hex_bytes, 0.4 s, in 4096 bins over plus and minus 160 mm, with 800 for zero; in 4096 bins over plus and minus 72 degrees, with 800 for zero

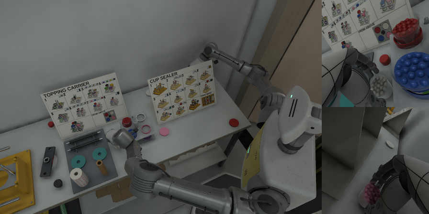R 226 1166 1109, 0 100 0, -92 0 -39, 44, tips 13 14 134, 26 74 135, 7 75 135, -11 45 62. L -260 1157 592, 0 100 0, 76 0 -65, 57, tips 13 -14 134, 26 -88 136, 7 -87 136, -11 -43 71. Base. Camera 1203, -1 81 59, 100 1 0

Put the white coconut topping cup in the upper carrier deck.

800800800800800800B728008008008008008008008008007F38127EE7F37FE85980080080091680E7B980080085D8007FF853800800800800800800800
